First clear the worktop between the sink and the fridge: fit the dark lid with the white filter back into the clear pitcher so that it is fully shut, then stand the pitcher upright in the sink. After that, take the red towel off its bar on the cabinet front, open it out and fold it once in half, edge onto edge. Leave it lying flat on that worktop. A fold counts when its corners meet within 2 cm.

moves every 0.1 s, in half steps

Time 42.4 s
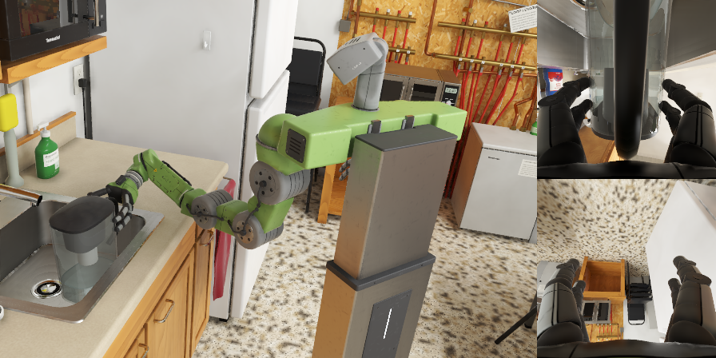C524 R610698713500583556400500501126t518426647i518574647m482574647r482426647e606695619 L403691579465532412593500463100t518558648i518442647m482439647r482560647e482678583

L505502504i501545496m501535500r501454497
L503500500504500498500i501545496m501535500r501454497
Li501545496m501535500r501454497
L501498498i501545496m501536500r501454497
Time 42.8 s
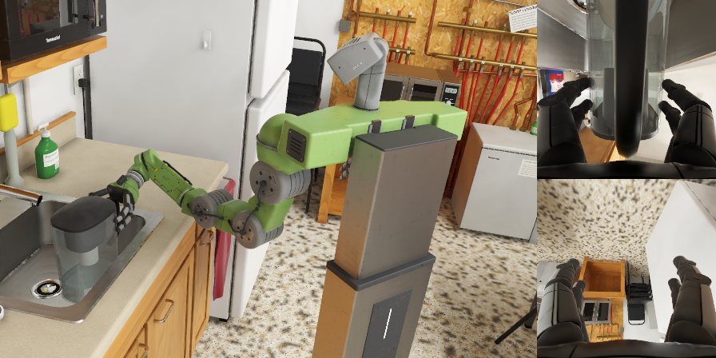C524 R610698713500583556400500501126t518426647i518574647m482574647r482426647e606695619 L403691580465533412593500463100t518558648i518442647m482439646r482560647e482678583

Li501545495m501536500r501454496
L503502500
L502506501
L502508501
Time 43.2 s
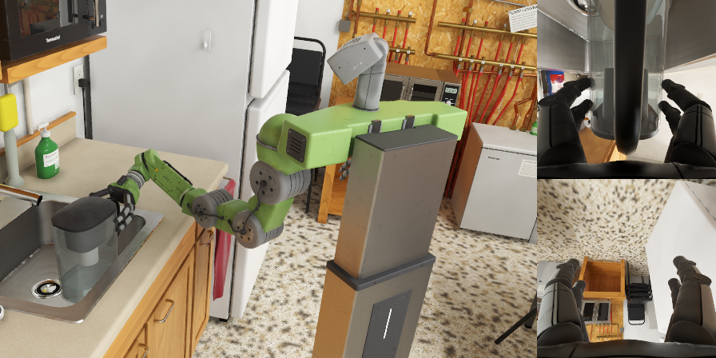C524 R610698713500583556400500501126t518426647i518574647m482574647r482426647e606696619 L403692581465534412593500463094t518555648i518445647m482440647r482559647e482678583

L501506498i501540496m501537499r501453496
L503506497t500485499i501531496m501539498r501452494
L502510494t501497500i500522494m500528496r500470493
L501514496t501514499i500473503m500483500r500528500
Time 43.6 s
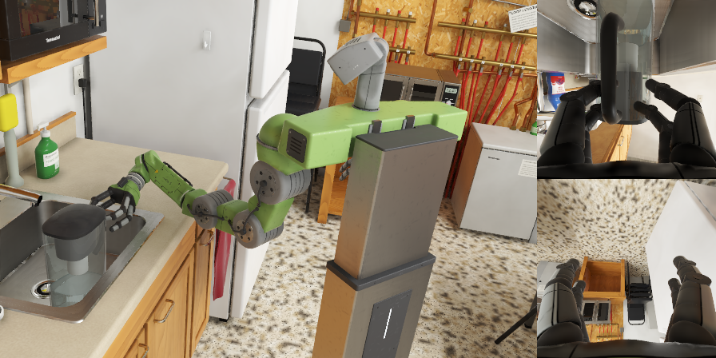C524 R610698713500583556400500501126t518426647i518574647m482574647r482426647e606695619 L404694580465534413593500463036t518534648i518482643m482476646r482518644e482679583

L500516497i500466503r500540501
L498500499500500500500i500466502r500534502
L500496500i500487499r500510499
Li500499500r500498501
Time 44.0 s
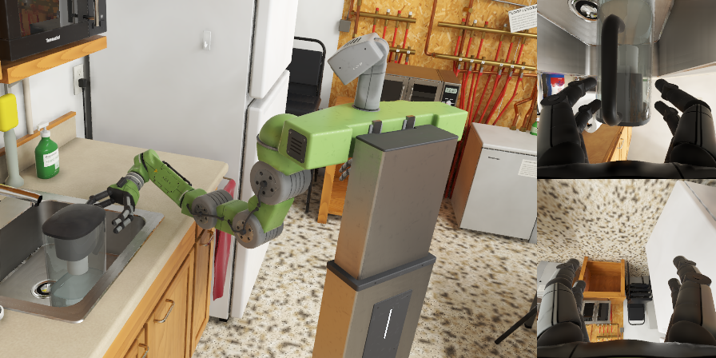C524 R610698713500583556400500501126t518426647i518574647m482574647r482426647e606696619 L403694580466536413593501463081t519547647i518450647m482454647r482553646e482679583

Li500503500r500495501
hold
Re498510509 Le499510502
L503494500
